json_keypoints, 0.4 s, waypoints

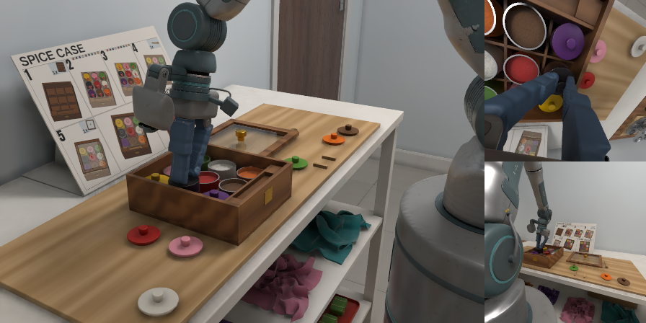R 447 313 895, -6 25 -97, -22 94 26, 14. Base. Camera -175 806 1270, 63 -66 -41, -72 -69 0
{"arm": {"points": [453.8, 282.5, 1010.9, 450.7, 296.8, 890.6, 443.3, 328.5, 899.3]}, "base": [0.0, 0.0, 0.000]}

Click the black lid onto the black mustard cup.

{"arm": {"points": [453.2, 282.4, 992.0, 451.7, 289.5, 869.8, 441.0, 335.3, 882.2]}, "base": [0.1, -0.3, 0.000]}
